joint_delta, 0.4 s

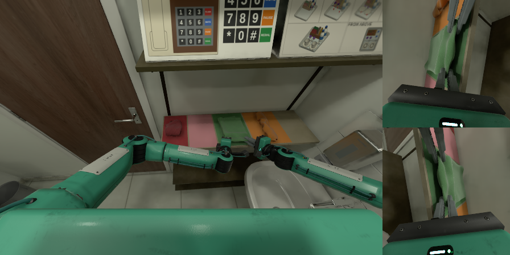R joints 17 72 -54 116 -18 -14 2, 545 -318 1024, 79 43 -44, 47 3 88, 8. L joints 55 0 -99 92 -10 -75 11, 542 -206 1023, 84 -32 -44, -47 -3 -88, 7. Torso joints 840. Base. Head 0 50. Camera 132 -3 1626, 64 0 -77, 0 -100 0

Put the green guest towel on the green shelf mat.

R498499503500498500501497 L501499501500500499499493 B500500500
